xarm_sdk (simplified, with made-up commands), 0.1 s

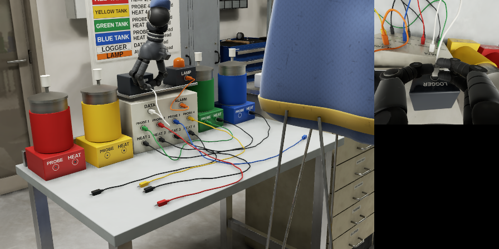R 862 -226 254, 22 7 -97, 14 98 11, 6, tips 0 -17 158, 15 9 161, -15 14 160. Base. Camera -270 896 575, 62 -73 -28, -77 -64 -3
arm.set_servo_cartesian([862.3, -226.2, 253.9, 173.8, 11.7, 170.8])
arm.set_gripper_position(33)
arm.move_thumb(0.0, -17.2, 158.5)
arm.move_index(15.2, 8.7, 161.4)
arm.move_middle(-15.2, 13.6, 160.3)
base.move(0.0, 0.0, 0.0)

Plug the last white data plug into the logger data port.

arm.set_servo_cartesian([864.2, -226.8, 253.3, 173.9, 11.7, 170.8])
arm.set_gripper_position(0)
arm.move_thumb(0.0, -2.7, 150.0)
arm.move_index(15.2, -4.3, 153.4)
arm.move_middle(-15.2, 0.6, 153.8)
base.move(0.1, 0.0, 0.0)
